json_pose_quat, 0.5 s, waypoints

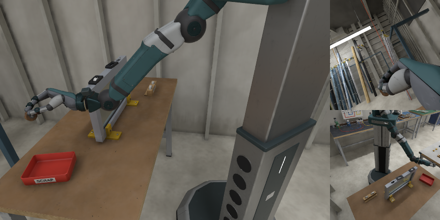R 277 702 1004, -25 95 -19, 90 30 32, 1, tips 16 39 124, 20 51 124, 4 58 125. Base. Camera -412 619 1343, 74 -42 -53, -51 -86 -2
{"arm": {"position": [0.277, 0.702, 1.004], "rotation": [0.432, -0.364, -0.680, -0.468], "gripper": 0.001, "thumb": [0.016, 0.039, 0.124], "index": [0.020, 0.051, 0.124], "middle": [0.004, 0.058, 0.125]}, "base": [0.000, 0.000, 0.000]}

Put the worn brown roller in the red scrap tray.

{"arm": {"position": [0.278, 0.701, 0.980], "rotation": [0.424, -0.391, -0.695, -0.430], "gripper": 0.000, "thumb": [0.013, 0.047, 0.121], "index": [0.021, 0.049, 0.124], "middle": [0.004, 0.052, 0.123]}, "base": [-0.001, 0.000, -0.001]}
